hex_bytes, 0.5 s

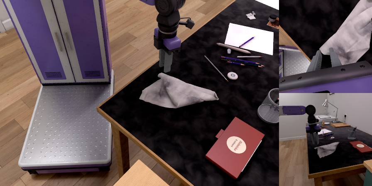R 106 629 664, 2 100 -7, 44 -7 -90, 26. Camera 1436, 1 77 64, 100 -1 0

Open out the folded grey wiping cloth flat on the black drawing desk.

80C7C09117957CFB54C2D
